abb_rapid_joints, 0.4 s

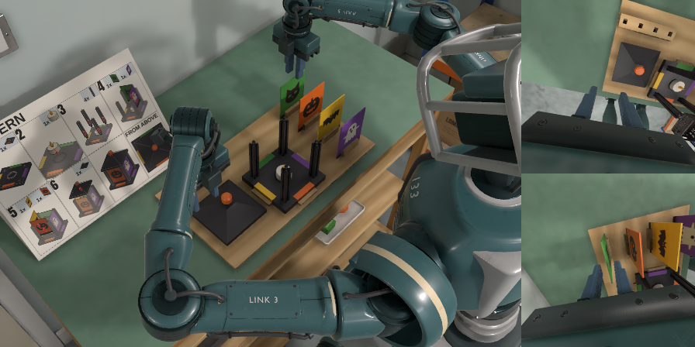R joints 96 25 -91 58 -86 94 -56, 599 -193 153, 0 0 -100, -100 1 0, 22. L joints 102 52 -89 103 -81 98 -129, 452 240 190, 1 0 -100, -1 -100 0, 40. Torso joints 356. Base. Camera -59 594 1050, 43 -44 -79, -72 -70 -1
T_ROB_R: MoveAbsJ [95.9,24.8,-91.4,58.1,-86.1,93.8,-56.2], vmax, fine, tool0;
T_ROB_R: g_MoveTo 22.3;
T_ROB_L: MoveAbsJ [101.6,52.1,-89.1,103.3,-80.9,97.7,-128.8], vmax, fine, tool0;
T_ROB_L: g_MoveTo 39.6;
Set_torso [355.6];
Set_base [0.0,0.0,0.0];

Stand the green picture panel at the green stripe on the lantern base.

T_ROB_R: MoveAbsJ [95.5,24.8,-91.4,58.2,-86.3,93.2,-56.1], vmax, fine, tool0;
T_ROB_L: MoveAbsJ [101.8,52.7,-89.1,103.5,-80.8,98.1,-129.3], vmax, fine, tool0;
Set_base [-0.1,0.1,0.0];
